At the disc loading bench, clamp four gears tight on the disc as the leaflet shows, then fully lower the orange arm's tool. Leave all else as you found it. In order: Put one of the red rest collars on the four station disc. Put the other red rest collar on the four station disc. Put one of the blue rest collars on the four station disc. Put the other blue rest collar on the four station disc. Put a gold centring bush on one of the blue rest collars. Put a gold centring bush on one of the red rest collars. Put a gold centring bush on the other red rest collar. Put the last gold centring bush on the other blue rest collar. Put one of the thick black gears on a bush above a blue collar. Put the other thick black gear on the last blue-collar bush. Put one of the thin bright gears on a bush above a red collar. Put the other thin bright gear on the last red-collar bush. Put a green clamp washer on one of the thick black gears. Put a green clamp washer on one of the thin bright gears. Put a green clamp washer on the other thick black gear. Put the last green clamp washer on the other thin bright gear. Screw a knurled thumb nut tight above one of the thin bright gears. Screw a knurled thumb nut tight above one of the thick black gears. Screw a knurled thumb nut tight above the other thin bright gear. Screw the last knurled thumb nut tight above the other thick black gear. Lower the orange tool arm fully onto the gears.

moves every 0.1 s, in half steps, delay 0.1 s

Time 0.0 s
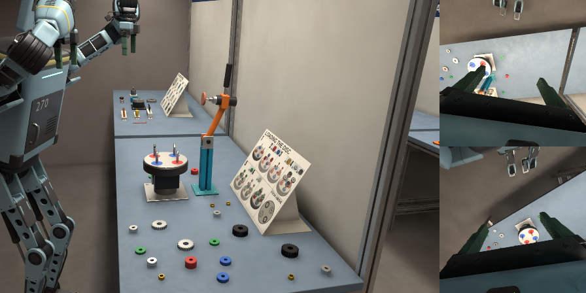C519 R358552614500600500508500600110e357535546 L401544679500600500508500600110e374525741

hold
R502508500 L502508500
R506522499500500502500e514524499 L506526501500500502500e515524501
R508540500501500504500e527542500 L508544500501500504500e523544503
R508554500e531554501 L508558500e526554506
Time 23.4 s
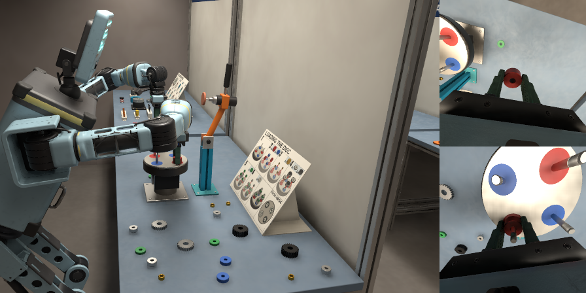C519 R462641613500600500473500596035e456589536 L432618674500600500473500596035e367580713

hold
hold
hold
hold
R500490500 L501500496
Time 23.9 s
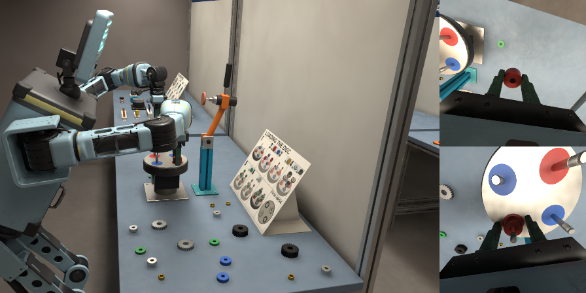C519 R462641613500600500473500596052e456589536 L432618674500600500473500596035e367580713

R500474500 L502500491
R500454500 L501500487
R500438500 L502502481
R506430488 L503502477
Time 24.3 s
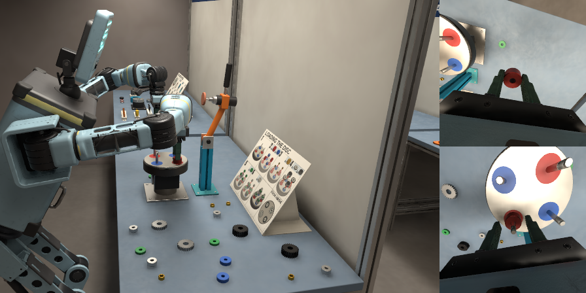C519 R462634613500600500473500596052e456586536 L432618672500600500473500596035e368580713

R513428468 L502502475
R526444443 L501500471
R533472422500500500504 L501500469
R538496415 L503500470
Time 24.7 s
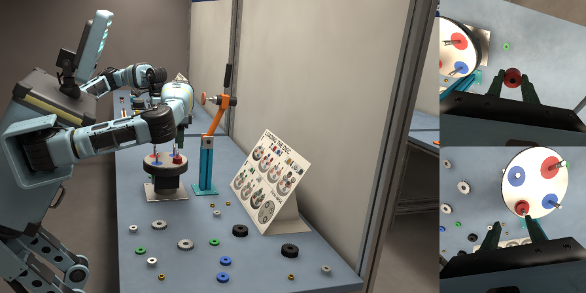C519 R465621604500600500473500596052e456579530 L433619667500600500473500596035e371579711

R540508417 L504502472
R541514419498500500497 L504502472
R539520421e502510430 L504500472
R541524421 L502500473
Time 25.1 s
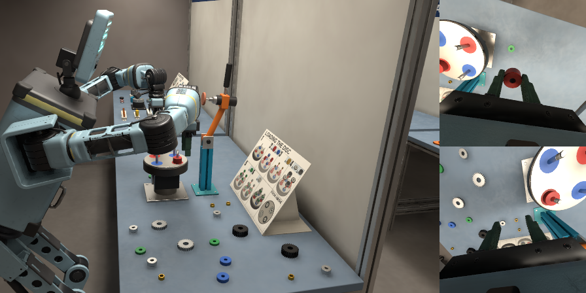C519 R474622586500600500473500596053e458581514 L433619660500600500473500596035e375578710

R542526418 L501502471
R540530417 L503504470
R538530415 L503502470e516488488
R536530418500500500504 L503500470
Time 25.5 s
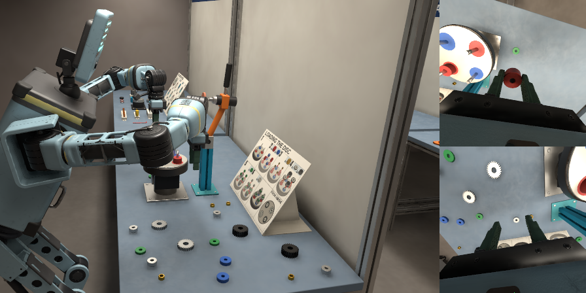C519 R482628568500600500473500596053e457585498 L434620654500600500473500596035e379577707

R537530420 L503500470
R539530419500500500497e482512442 L503502470
R538530417 L504504472
R538528415 L504502472
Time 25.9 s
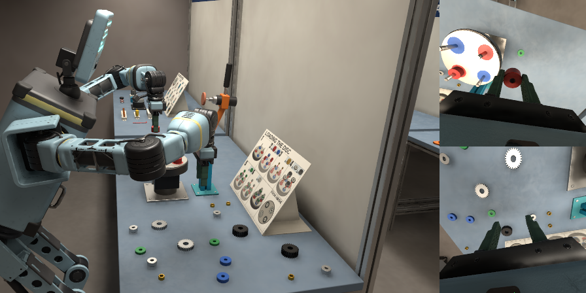C519 R490635550500600500473500596054e454589485 L435620648500600500473500596035e383575705

R538530417 L502502473
R541528419 L502500473498500500500
R539528421 L504502472
R537526421 L506502472
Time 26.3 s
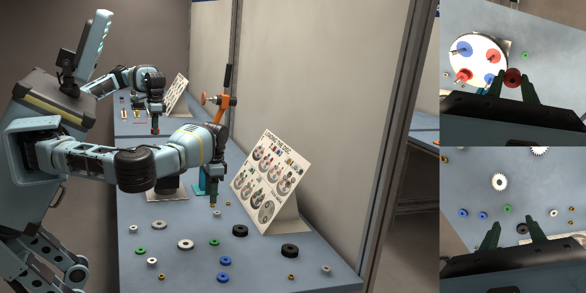C519 R499641532500600500473500596054e450593474 L435620642500600500473500596035e386574702

R537526420 L505500470
R536528418 L503500470
R537532420 L501502471
R533546431e491510486 L501502471
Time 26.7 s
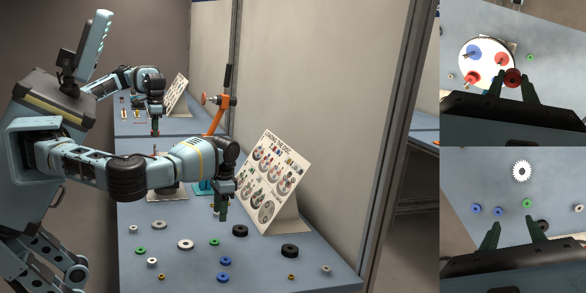C519 R506647514500600500473500596054e446596468 L436621636500600500473500596035e391573699

R528560444 L503502470
R518568463 L504502474
R506566482 L503502479
R501552496 L502498483
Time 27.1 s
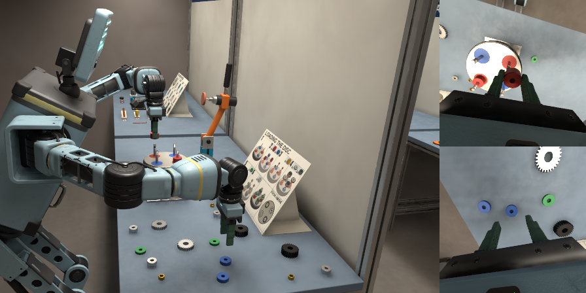C519 R511660504500600500473500596054e444600466 L437621630500600500473500596035e395572695

R500538500 L501500487
R500524502 L501500494
hold
hold
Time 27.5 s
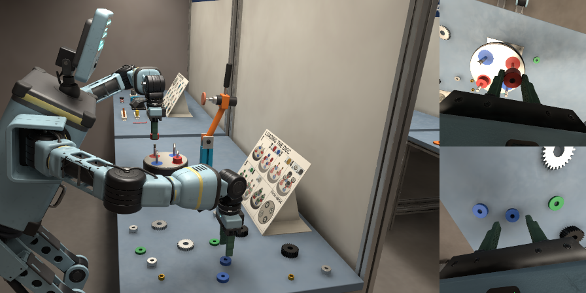C519 R511668504500600500473500596054e444604466 L437621627500600499473501596035e397572693

hold
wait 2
R500502500 L500504500
R500502498 L500508502
R500504498 L500512502e498498500
